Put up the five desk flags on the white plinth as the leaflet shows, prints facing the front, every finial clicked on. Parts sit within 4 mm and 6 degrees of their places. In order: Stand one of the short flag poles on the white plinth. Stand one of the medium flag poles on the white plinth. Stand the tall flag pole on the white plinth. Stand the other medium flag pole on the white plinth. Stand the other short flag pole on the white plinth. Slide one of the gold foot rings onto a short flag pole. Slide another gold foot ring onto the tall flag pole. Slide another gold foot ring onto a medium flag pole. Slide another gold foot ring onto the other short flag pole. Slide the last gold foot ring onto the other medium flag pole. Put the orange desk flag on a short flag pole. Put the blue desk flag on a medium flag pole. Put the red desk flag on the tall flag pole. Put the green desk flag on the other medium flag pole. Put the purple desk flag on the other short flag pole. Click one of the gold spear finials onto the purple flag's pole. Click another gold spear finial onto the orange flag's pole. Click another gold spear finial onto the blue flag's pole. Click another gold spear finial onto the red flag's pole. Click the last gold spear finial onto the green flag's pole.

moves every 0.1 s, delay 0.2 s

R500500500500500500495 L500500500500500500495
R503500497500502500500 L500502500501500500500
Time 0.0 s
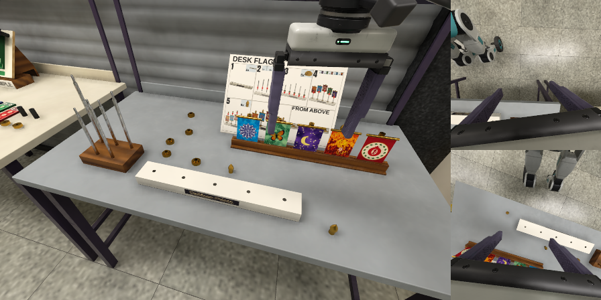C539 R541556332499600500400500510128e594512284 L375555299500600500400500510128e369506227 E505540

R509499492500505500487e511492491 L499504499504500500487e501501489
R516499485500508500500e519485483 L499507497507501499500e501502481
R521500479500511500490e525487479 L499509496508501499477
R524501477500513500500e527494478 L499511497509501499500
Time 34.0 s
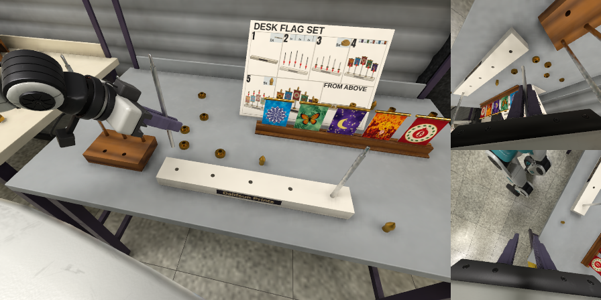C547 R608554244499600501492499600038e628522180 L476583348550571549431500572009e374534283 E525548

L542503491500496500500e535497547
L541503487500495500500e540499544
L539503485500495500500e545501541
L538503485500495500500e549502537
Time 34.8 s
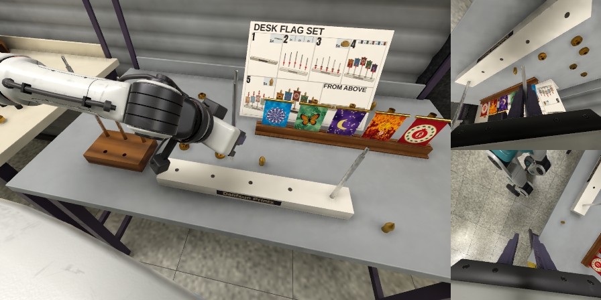C547 R608555244499600501492499600038e628522180 L513586339545571554423500564009e410534322 E525548

L539501481500496500500
L538502481500496500500e561502504
L538501481500496500500e559500499
L534502482500496499500e552502495
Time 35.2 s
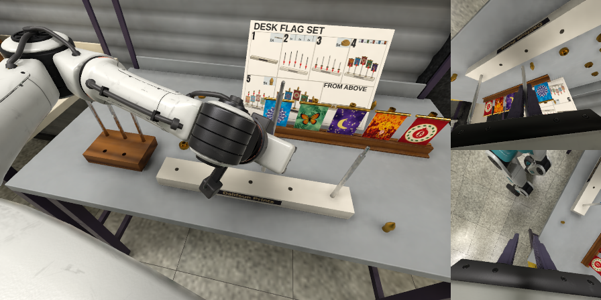C547 R608554244499600501492499600038e628522181 L531587331541571557419500558009e438536330 E525548

L521507489
L507511497
L501509501
L500506501500500500500
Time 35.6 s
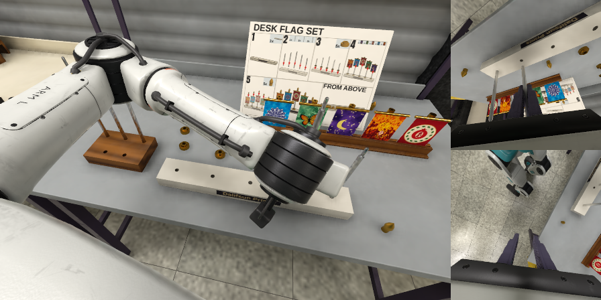C547 R608555244499600501492499600038e627522180 L545589324538571559415500553009e459538329 E525548

L500503500
hold
hold
hold
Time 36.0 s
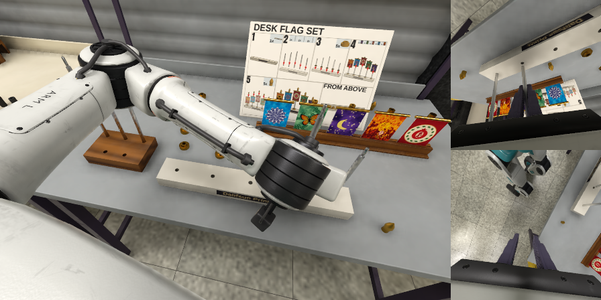C547 R608555244499600501492499600038e628522180 L545592324538571559415500553009e459540329 E525548

L501501500
L501502500
L501504500
L501505500
L500504500
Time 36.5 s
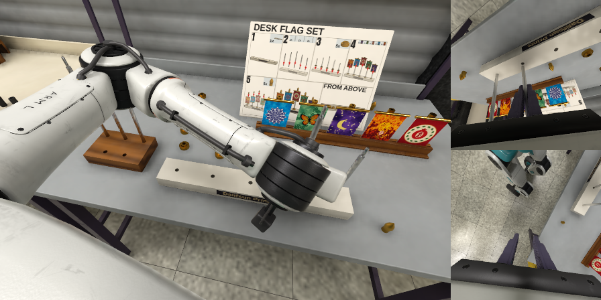C547 R608555244499600501492499600038e628522180 L545593324538571559416500554009e459540329 E525548

L500503500
L500503500
L500503500
L500502500
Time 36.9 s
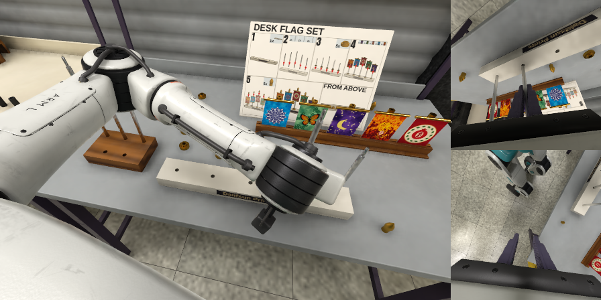C547 R608555244499600501492499600038e628522180 L546595324538571559416500554009e460541328 E525548

L500502500
L501503500
L501504501
L501505500
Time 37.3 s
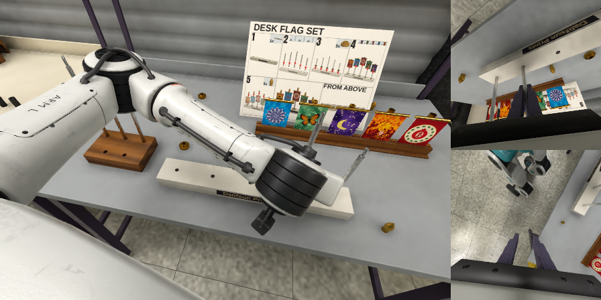C547 R608555244499600501492499600038e628522180 L546596324538571559416500553009e460542328 E525548

L501505500
L501506500
L500506499
L500505499
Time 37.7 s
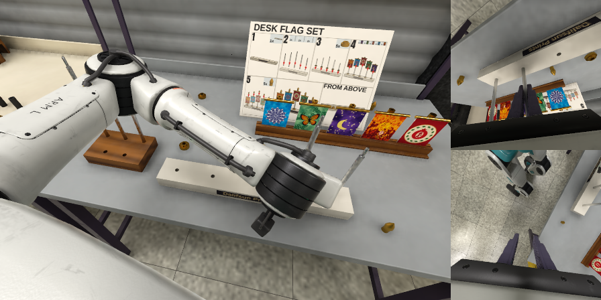C547 R608555244499600501492499600038e628522180 L546598324538571559416500553009e460543328 E525548

L500505499
L500505500
L500506500
L500505499
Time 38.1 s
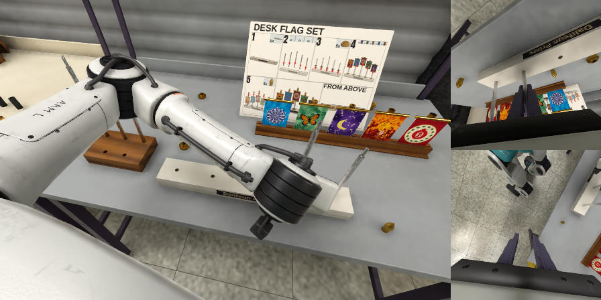C547 R608555244499600501492499600038e628522180 L546600324538571560416500554009e460545328 E525548

L500505499
L500505499
L500505499
Le502498500
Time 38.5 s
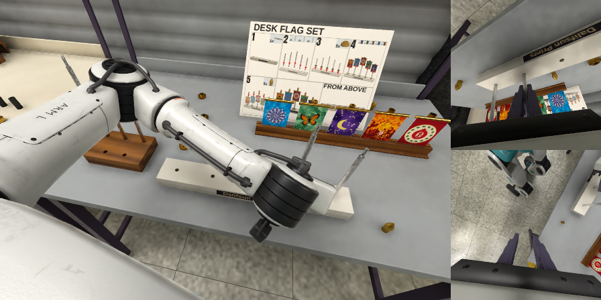C547 R608555244499600501492499600038e628522180 L545603324538571560415500553009e460546328 E525548

L500500500500500500500
Le499503499
hold
hold
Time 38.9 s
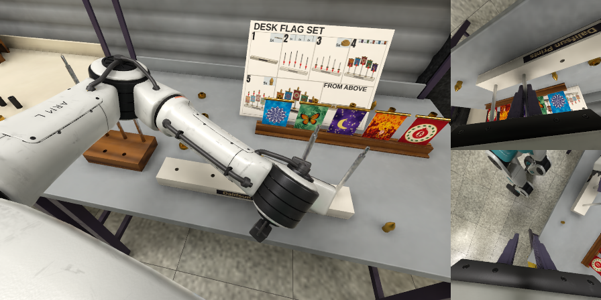C547 R608555244499600501492499600038e628522180 L545602324538571560416500554009e460545328 E525548

hold
hold
L500500499499500500527
hold
hold
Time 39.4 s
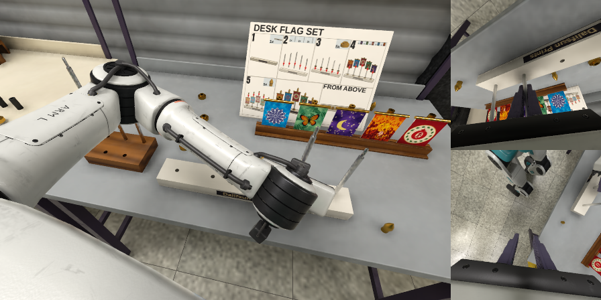C547 R608556244499600501492499600038e628522180 L545603324538571560415500553009e460547328 E525548

hold
hold
hold
hold
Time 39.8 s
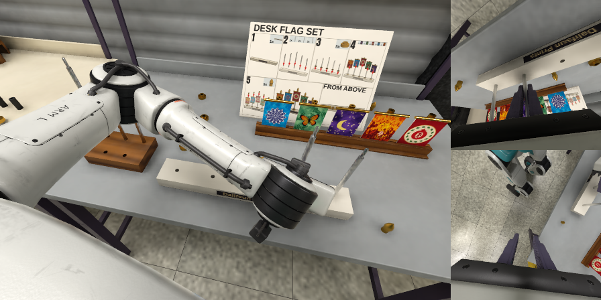C547 R608556244499600501492499600038e628522180 L545604324538571559416500554023e459547328 E525548

hold
hold
hold
hold
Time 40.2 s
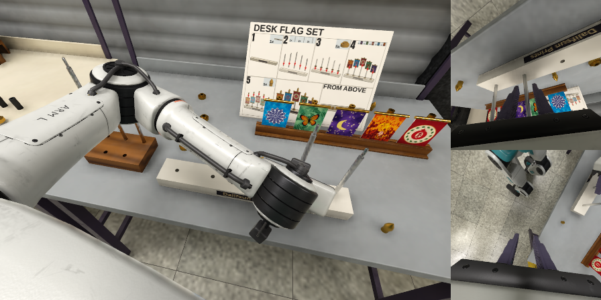C547 R608556244499600501492499600038e628522180 L545603324538571559416501553036e459547328 E525548

L495499493
L490498484
L487495479
L484493479
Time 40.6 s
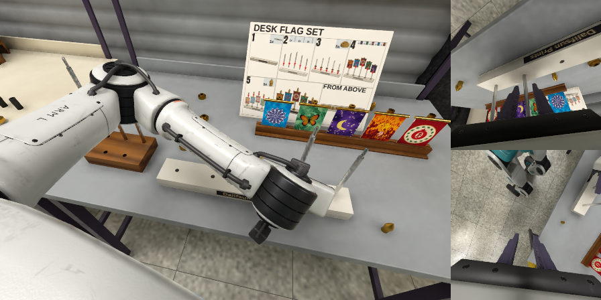C547 R608556244499600501492499600038e628522180 L545603323538571559415501553036e459547328 E525548

L476491495500502501500e481492505
L468489514500505501500e454484508
L466488525500506500500e437482505
L468489529500506500500e432483499
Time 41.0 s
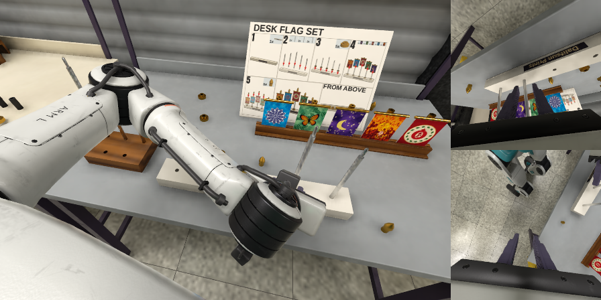C547 R608556244499600501492499600038e628522180 L537600316539571559416500555036e456547328 E525548

L470491532500506501500e433485492
L472492532500506501500e437487486
L472490530500505500500e442488481
L469490526500504500500e445491476
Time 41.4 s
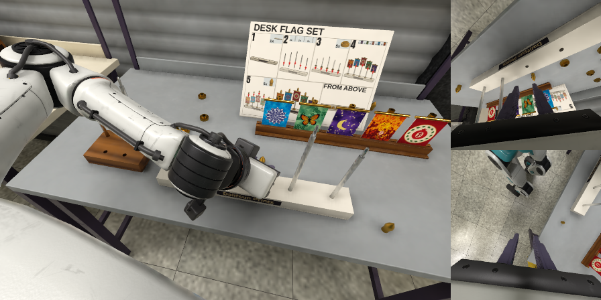C547 R608555244499600501492499600038e628522180 L522595329544571555422500563036e427539328 E525548

L466491521500504500500e449491472
L462492517500503500500
L459493513500502500500
L458492512500502500500
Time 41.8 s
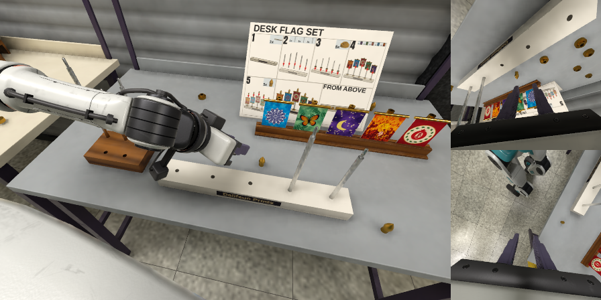C547 R608556244499600501492499600038e628522180 L509591340548571551427500568036e403535318 E525548

L457491512500502500500
L456490512500502500500
L457492510
L458495507
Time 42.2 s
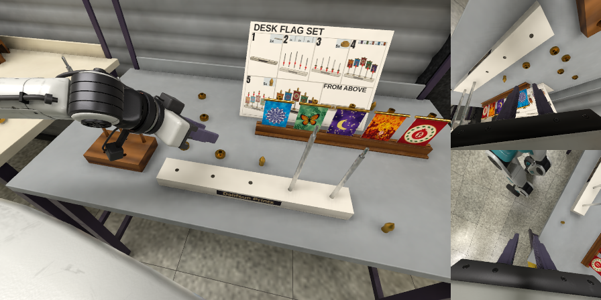C547 R608555244499600501492499600038e628522180 L490587346550571549429500571036e382534299 E525548

L458498503500498501500
L457499500500496501500e486505457
L457501497500495501500e488506456
L456502495500495500500e492505454
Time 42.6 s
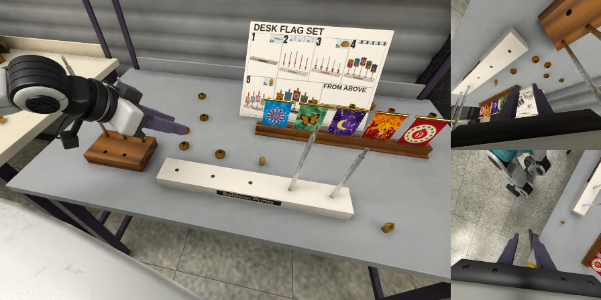C547 R608555244499600501492499600038e628522180 L471584349550571549429500571036e372535278 E525548

L454503497500495500500e495503455
L453505501500494500500e498502461
L454507504500494500500e500502467
L456507507500494501500e501502476
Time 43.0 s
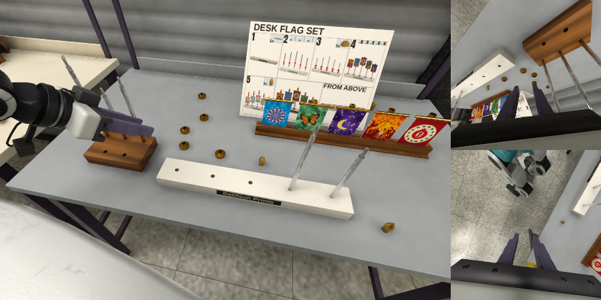C547 R608555244499600501492499600038e628522180 L451585348546571553424500565036e367537258 E525548

L456507508500494501500e501501480
L455508509499494500500e502503486
L456509512499495500500e501503492
L459512516500497500500e500503500
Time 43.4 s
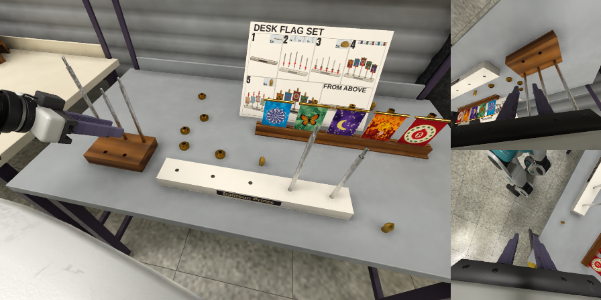C547 R608555244499600501492499600038e628522180 L431588351541571557419500558036e368538246 E525548

L463515519500498501500e499505506
L470515522
L488517525
L506519526
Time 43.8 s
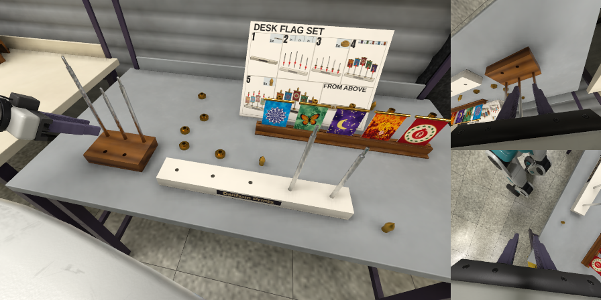C547 R608555244499600501492499600038e628522180 L412593358538571559416501554036e368540245 E525548

L514516522
L513512517
L510507513
L507504509
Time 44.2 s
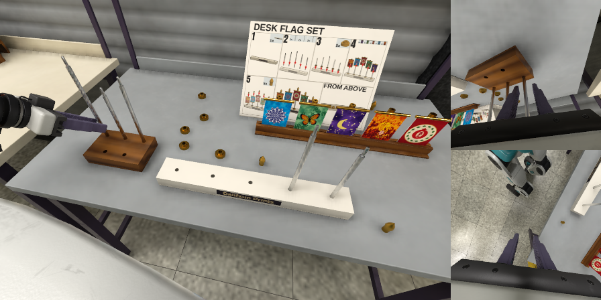C547 R608555244499600501492499600038e628522180 L412601368538572559416500554036e367539257 E525548

hold
L501500501
L500500500
hold
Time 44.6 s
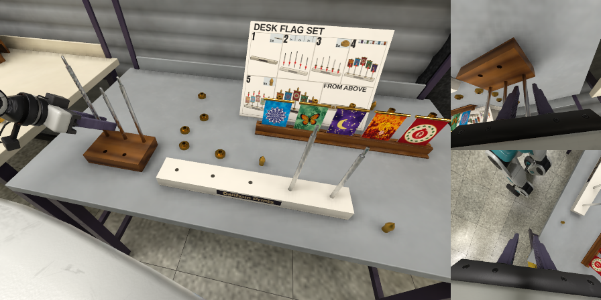C547 R608555244499600501492499600038e628522180 L415603372537572559416500554036e368538262 E525548

hold
hold
L500500500500500500490
hold
L499500501
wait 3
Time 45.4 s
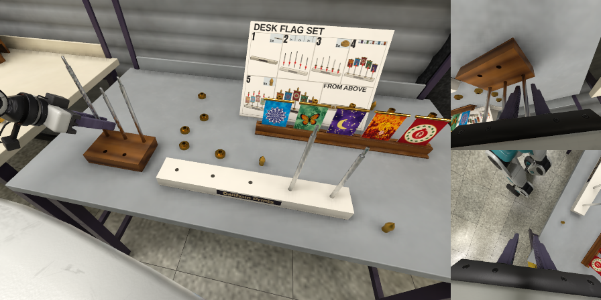C547 R608555244499600501492499600038e628522180 L415603373537572559416500554026e368538263 E525548

L500499500500500500474
hold
L500500500
hold
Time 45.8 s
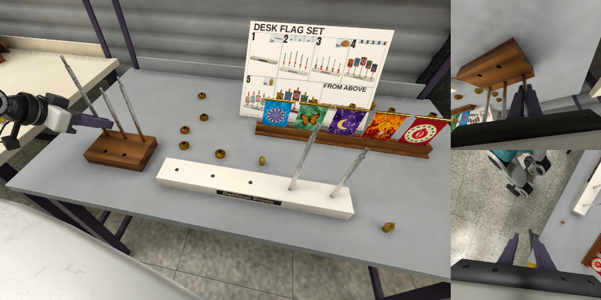C547 R608555244499600501492499600038e628522180 L415603373537572559416500554009e368538263 E525548

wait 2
L500494500
L500487500
L500483500
L500482500e500503497
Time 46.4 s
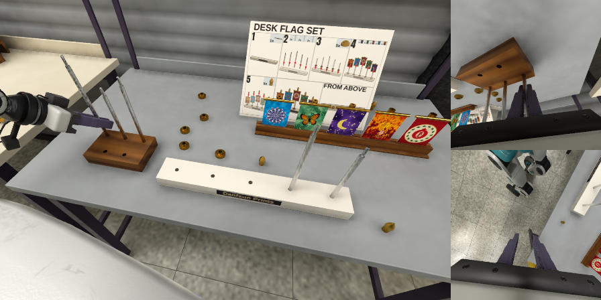C547 R608555244499600501492499600038e628522180 L415602373537572559416500554009e368538262 E525548

L500480500
L500478497
L495482482501500499500
L492487466
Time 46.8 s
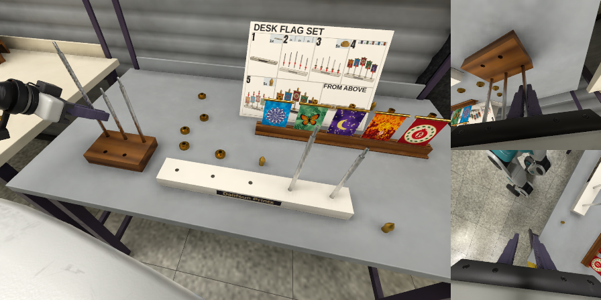C547 R608555244499600501492499600038e628522180 L415594373537572559416500554009e368539261 E525548

L503490461501501499500e501506461
L519492465500502500500e502504471
L531494474499503500500e501500485
L539496480499504499500e500497497
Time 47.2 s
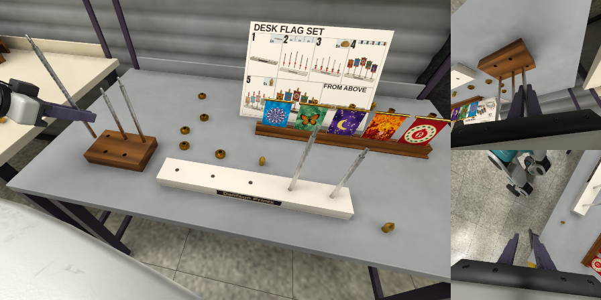C547 R608555244499600501492499600038e628522180 L414587360538570560416500554009e368540248 E525548

L543498484500505499500e499496504
L544498487500505500500e499497512
L545498489500506500500e498497517
L545498491500508499500e499497524
